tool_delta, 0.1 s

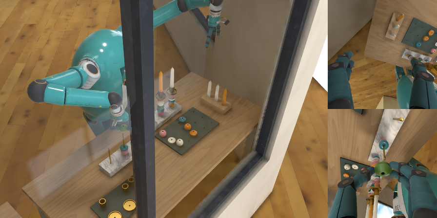R -184 1208 1219, 9 96 28, -96 1 28, 32, tips 0 -25 145, 12 23 146, -12 25 146. L 277 1038 1753, 0 100 0, -44 0 -90, 126, tips 0 75 145, 12 -74 147, -12 -74 147. Base. Camera 1432, 1 67 75, 100 -1 0

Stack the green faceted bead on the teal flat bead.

R504504504499500499485t500509497i500494499m500493498 L500500500 B500500500
